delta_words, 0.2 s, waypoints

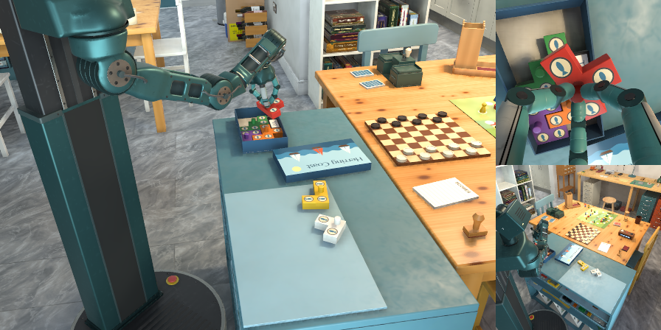R 37 660 1481, 17 97 15, 84 -6 -54, 9, tips 0 -14 150, 10 6 150, -11 6 150. Base. Camera 773, -2 52 85, 100 5 0

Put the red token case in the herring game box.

R left 60 down 1 away 15 tipnear 6 cw 12 tipleft 9 open 1t500520488i475486481m525486480 B500500500
